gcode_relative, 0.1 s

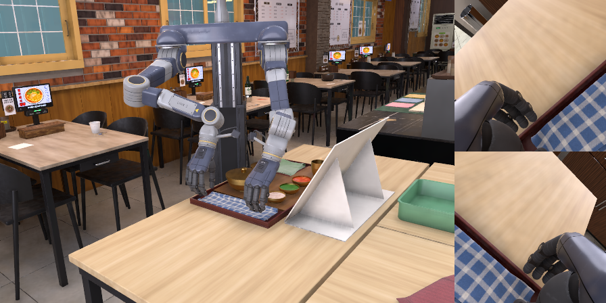R 515 -15 60, -12 8 -99, 90 -42 -14, 34, tips 15 22 125, 21 71 125, 4 72 125, -12 72 122, -28 74 109. L 629 160 59, -12 8 -99, -75 65 14, 35, tips 15 -22 125, 21 -72 125, 4 -71 125, -13 -72 122, -28 -74 109. Base. Camera 1720 194 547, -95 -11 -28, -10 99 -4

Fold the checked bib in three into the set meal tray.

T1 G91 G1 X1.4 Y-0.7 Z8.5 A-0.3 B-0.8 C0.1 S34.5
T2 G91 G1 X0.4 Y-0.7 Z8.3 A-0.8 B-0.8 C0.0 S34.5
